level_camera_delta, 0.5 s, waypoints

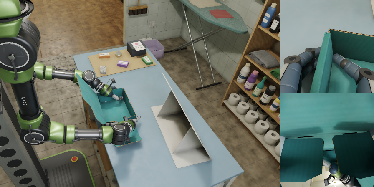R -50 988 805, -29 62 73, -93 0 -37, 126, tips 0 -103 127, 12 101 130, -12 101 129. L -70 1003 1026, 67 65 35, 45 2 -89, 16, tips 0 19 143, 12 -14 147, -12 -14 147. Base. Camera 1025, 4 69 72, 100 -6 0

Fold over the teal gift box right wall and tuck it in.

R500500503501501499500t500506504i500494504m500501500 L500504499499502499503t500505502i500502500m500502500 B500500500
